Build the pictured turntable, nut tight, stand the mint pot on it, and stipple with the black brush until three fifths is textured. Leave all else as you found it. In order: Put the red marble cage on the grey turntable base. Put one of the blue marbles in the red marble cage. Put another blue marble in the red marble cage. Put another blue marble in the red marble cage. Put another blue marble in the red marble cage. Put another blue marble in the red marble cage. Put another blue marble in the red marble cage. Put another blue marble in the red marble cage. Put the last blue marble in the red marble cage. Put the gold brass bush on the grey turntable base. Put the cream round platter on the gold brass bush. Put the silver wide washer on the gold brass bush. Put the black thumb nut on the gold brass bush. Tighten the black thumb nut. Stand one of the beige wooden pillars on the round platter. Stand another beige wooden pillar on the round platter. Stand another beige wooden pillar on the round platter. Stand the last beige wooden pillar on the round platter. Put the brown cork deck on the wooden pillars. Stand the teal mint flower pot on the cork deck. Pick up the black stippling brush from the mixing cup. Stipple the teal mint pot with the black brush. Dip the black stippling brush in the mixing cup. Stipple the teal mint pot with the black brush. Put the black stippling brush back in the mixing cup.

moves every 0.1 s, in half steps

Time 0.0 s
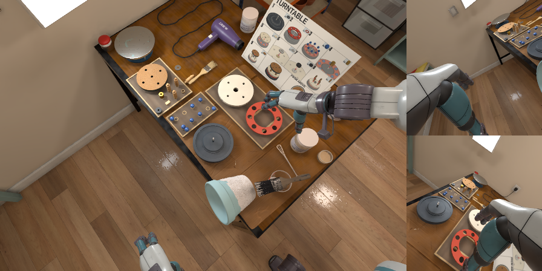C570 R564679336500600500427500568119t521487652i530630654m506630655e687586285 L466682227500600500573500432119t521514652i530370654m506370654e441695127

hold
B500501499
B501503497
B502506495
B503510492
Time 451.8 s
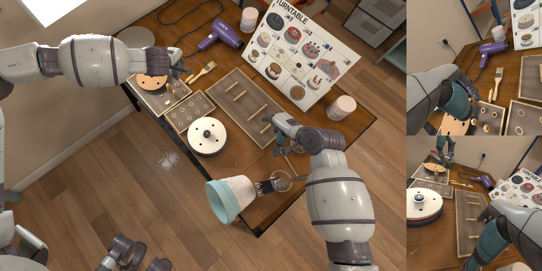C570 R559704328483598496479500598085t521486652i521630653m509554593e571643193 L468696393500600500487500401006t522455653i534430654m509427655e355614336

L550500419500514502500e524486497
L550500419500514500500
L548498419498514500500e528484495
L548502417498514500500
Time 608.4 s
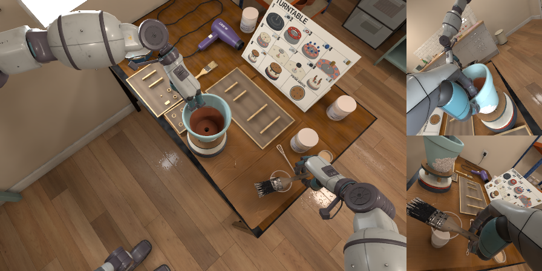C570 R583698287497600499476500597014t522542652i534577654m509577653e558600166 L484673348513599496430512571001t521453652i533431654m509431653e356606339

hold
hold
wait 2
R500500502 Lt503471488i497515494
hold
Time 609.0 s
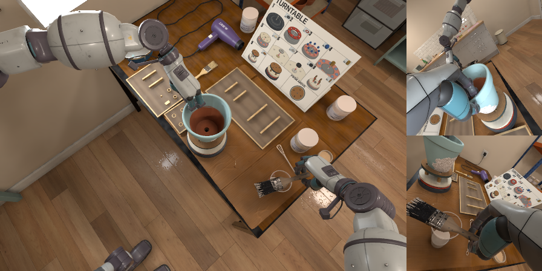C570 R583698287497600499476500597014t522542652i534577654m509577653e558601166 L484673348513599496430512571001t521453652i533431654m509431653e356606339

hold
hold
R500494500
R500490500
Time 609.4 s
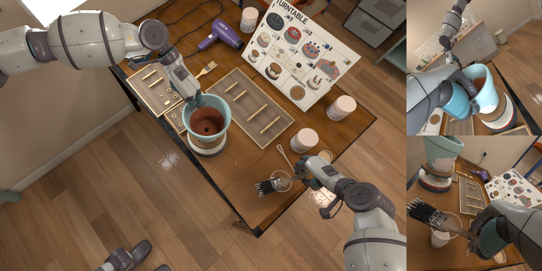C570 R583698287497600499476500597014t522542652i534577654m509577653e558600166 L484673348513599496430512571001t521453652i533431654m509431653e356606339

R500484500
R498480500
R498470500502500498500e502474494
R500462502502500496500
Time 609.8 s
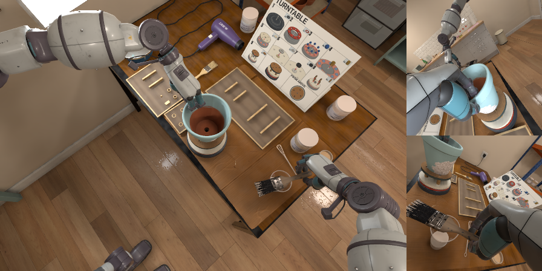C570 R583693287498600500476500597014t522542652i534577654m509577653e558598165 L484673348513599496430512571001t521453652i533431654m509431653e356606339

R504452504506498488500
R504448508509496478500
R506444508513494470500
R504444508513494470500e502436480
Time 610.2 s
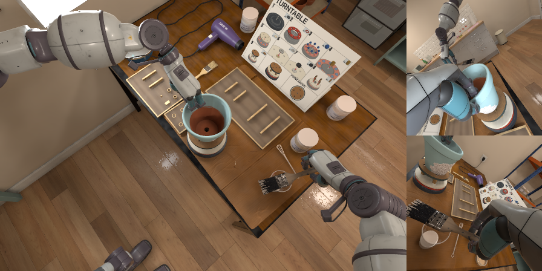C570 R585683289514599507473497596014t522542652i534577654m509577653e559589161 L484673348513599496430512571001t521453652i533431654m509431653e356606339

R500450506513494470500
R498448506513494470500
R496452504513494470500e494432486
R496452502511494470500e490430492
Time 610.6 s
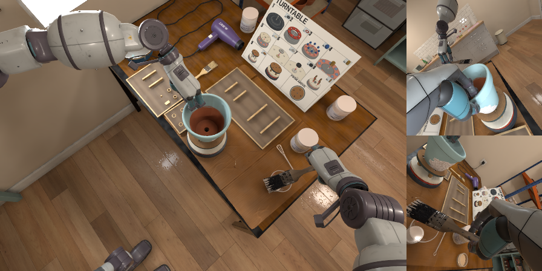C570 R585673290534592517469494595014t522542652i534577654m509577653e558575158 L484673348513599496430512571001t521453652i533431654m509431653e356606339

R494462500509496474500e486430504
R492468500508496480500
R490480500506496484500e492464500
R488480500508496484500
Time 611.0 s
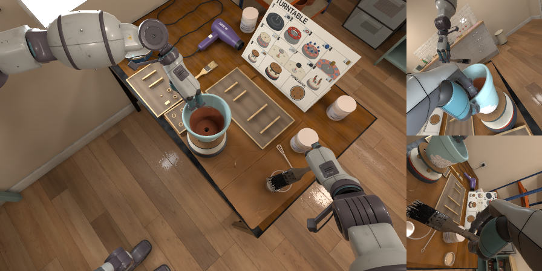C570 R584667291546586522465494594014t522542652i534577654m509577653e555563159 L484673348513599496430512571001t521453652i533431654m509431653e356606339

R488474498509496478500
R488466498513496472500
R488464494513494470500
R484466492513494468500
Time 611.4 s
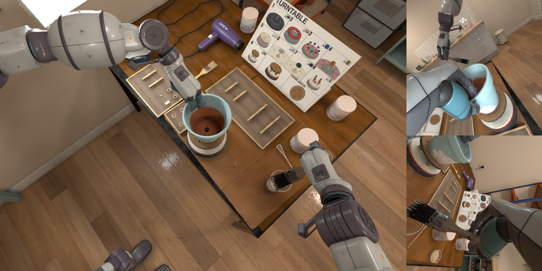C570 R582660290561573531461494592014t522542652i534577654m509577653e559577146 L484673347513599496430512571001t521453652i533431654m509431653e356607339

R478470495515494468500
R474480493515494468500
R474484491515494468500
R472488489513494468500
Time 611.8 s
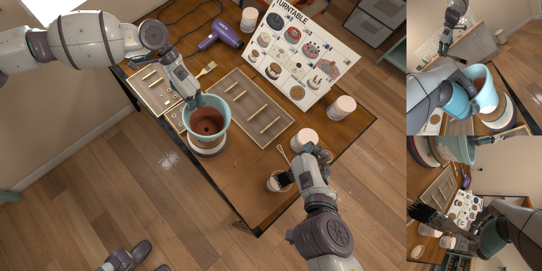C570 R578654289574555540456494590014t522542652i534577654m509577653e560590137 L484673348513599496430512571001t521453652i533431654m509431653e356606339

R470492487513494468500
R468494487513492468500e495558470
R468498485513494468500
R466502485513494468500
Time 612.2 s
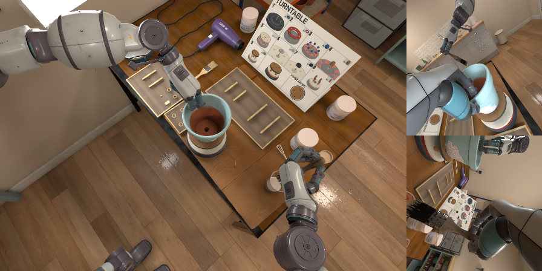C570 R573652287581537546452496588014t522542652i534577654m509577653e559602131 L484673348513599496430512571001t521453652i533431654m509431653e356607339

R466508485513494468500e489560476
R466510485515494468500
R466514483515494468500e488556480
R468522483513494470500
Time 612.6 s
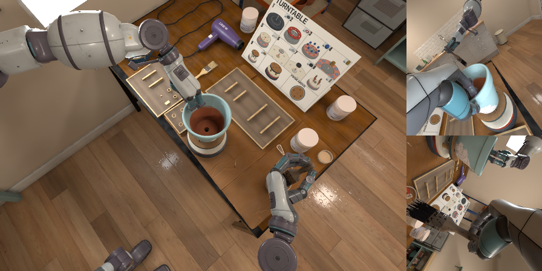C570 R566652284584514552448498585014t522542652i534577654m509577653e557613126 L484673348513599496430512571001t521453652i533431654m509431653e356606339

R474526489509494476500
R484532492506496482500
R494534496
R498532500
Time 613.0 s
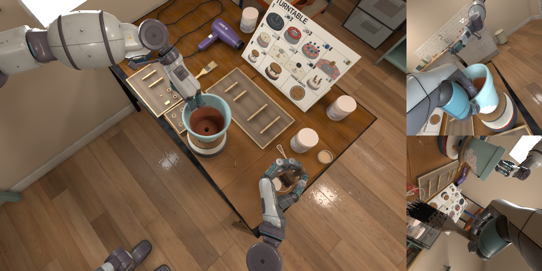C570 R562657282584501554446501584014t522542652i534577654m509577653e555621124 L484673348513599496430512571001t521453652i533431654m509431653e356606339

R500526502
R500520502
R500514500
R500508500
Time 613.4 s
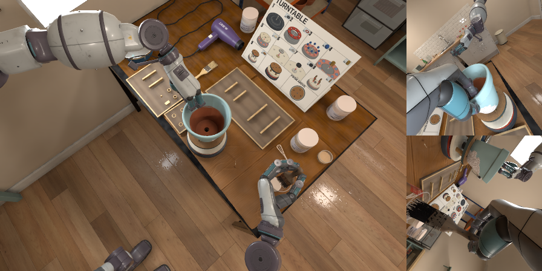C570 R562662283584501554446501584014t522542652i534577654m509577653e554624125 L484673348513599496430512571001t521453652i533431654m509431653e356606339

R500504500
hold
hold
R498506500
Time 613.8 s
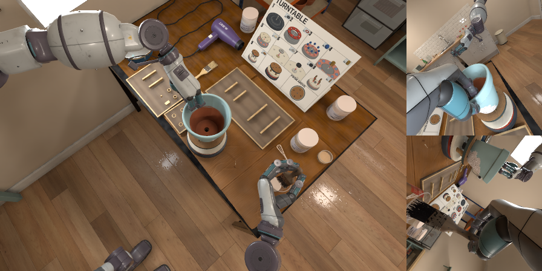C570 R562662283584501554446501584014t522542652i534577654m509577653e554624125 L484673348513599496430512571001t521453652i533431654m509431653e356606339

R498512500502500500500
R498520500e498508506
R500526500t503519493i498489496m499492497
R500532500
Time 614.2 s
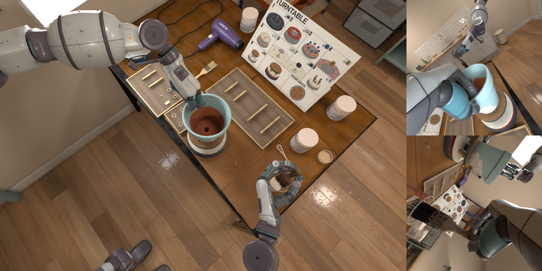C570 R562666283584500554446500584014t522542652i533577654m509577653e554626126 L484673348513599496430512571001t521453652i533431654m509431653e356606339

R502540500
R502544500
R500548498
R498546498
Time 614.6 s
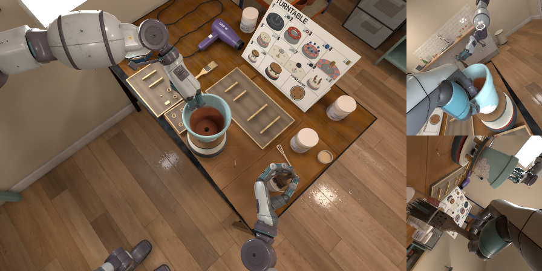C570 R562675283584500554446500584014t522543652i533577654m508577653e552631126 L484673348513599496430512571001t521453652i533431654m509431653e356606339

R498538500e496516508
R498530502
R500526502 Lt504471487i497516493
R498520500
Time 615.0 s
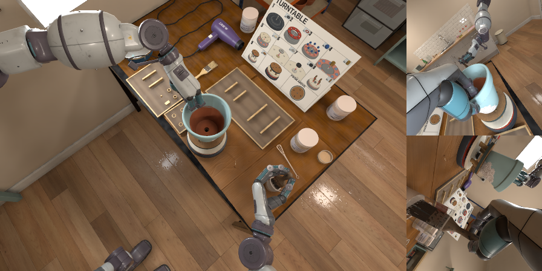C570 R562682283584500554446500584014t522543652i533577654m508577653e551635128 L484673348513599496430512571001t521453652i533431654m509431653e356606339

R500510498
R500504498
R500502500
hold
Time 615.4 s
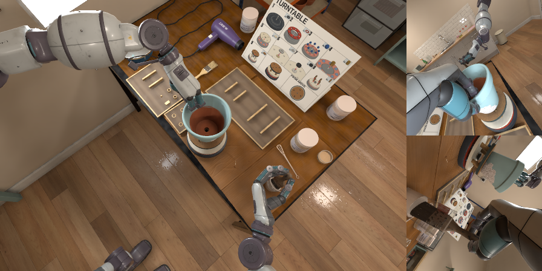C570 R562682283584500554446500584014t522543652i533577654m508577653e551635128 L484673348513599496430512571001t521453652i533431654m509431653e356606339

hold
hold
hold
hold
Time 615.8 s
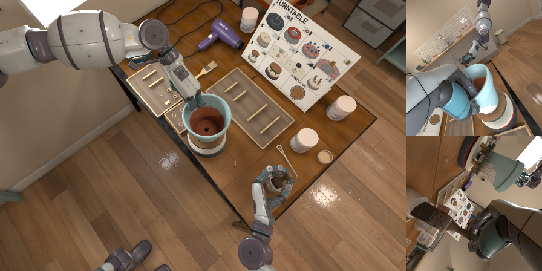C570 R562683283584500554446500584014t522543652i533577654m508577653e551635128 L484673348513599496430512571001t521453652i533431654m509431653e356606339

R500492500
R500482500
R500472500
R500464498
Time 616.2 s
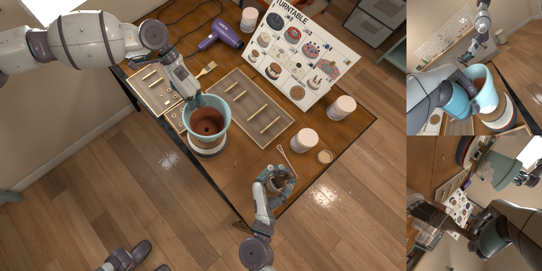C570 R562680283584500554446500584014t522543652i533577654m508577653e551634127 L484673348513599496430512571001t521453652i533431654m509431653e356606339

R500454498e510472496
R500446500t502518494
R500440502
R500438500
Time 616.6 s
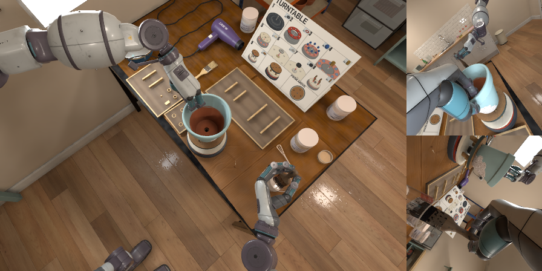C570 R562670283584500554446500584014t522543652i533577654m508577653e553629126 L484673348513599496430512571001t521453652i533431654m509431653e356607339

R502436500e510462494
R502438500
R502436500502502504500
R504440500504502508500
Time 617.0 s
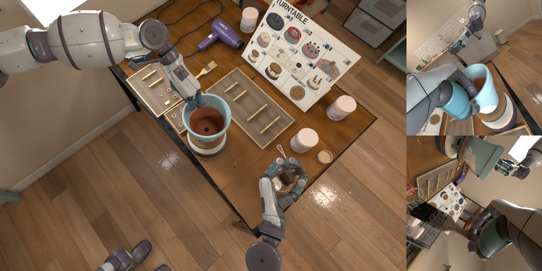C570 R562655283584501554446499584014t522543652i533577654m508577653e555622124 L484673348513599496430512571001t521453652i533431654m509431653e356606339

R508448498508504516500
R512460498513506524500e500490492
R516478496517508530500
R516492496519508530500
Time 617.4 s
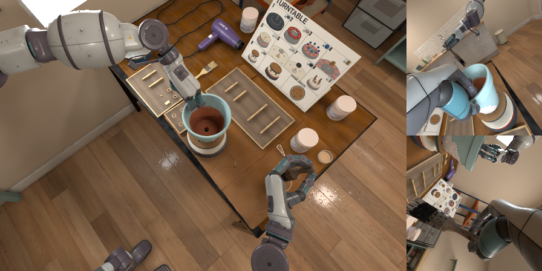C570 R565649282585511551451482586014t522543652i533577654m508577653e555620123 L484673348513599496430512571001t521453652i533431654m509431653e356606339

R516504494519508532500
R514506494519508532500e494520494
R512510494517508530500
R510514496517508530500
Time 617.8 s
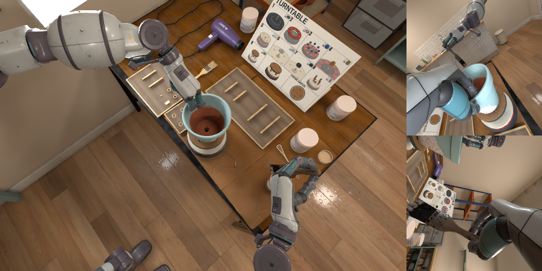C570 R567651281585522549461465585014t522542652i533577654m508577653e554624121 L484673348513599496430512571001t522453652i533431654m509431653e356606339

R508516496519508530500
R506518494519508532500
R502524494517508530500
R502526496517508530500e492524500
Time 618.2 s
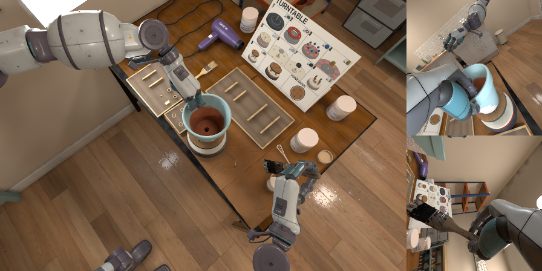C570 R568656280581536547477446581014t522542652i533577654m508577653e552630120 L484673348513599496430512571001t522453652i533431654m509431653e356606339

R500530496517508530500
R498530498519508532500
R494534496519508532500
R492536496519508530500
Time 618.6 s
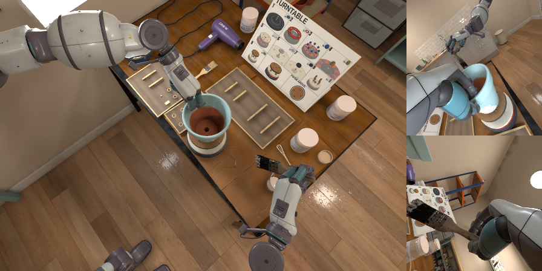C570 R568662279575546548492434575014t522542652i533577654m508577653e549636121 L484673348513599496430512571001t522453652i533431654m509431653e356606339

R492536496517508530500e488530500
R490538496517508530500
R484542498517508532500
R480548500517508532500
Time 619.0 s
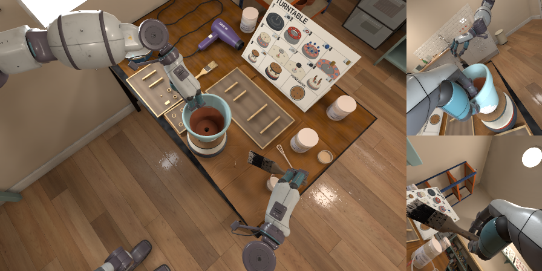C570 R565670279567555550511426566014t522542652i533577654m508577653e546643121 L484673348513599496430512571001t522453652i533431654m509431653e356606339

R478544503519508530500
R476544503519508530500e482538506
R470544505517508532500
R468546507517508532500
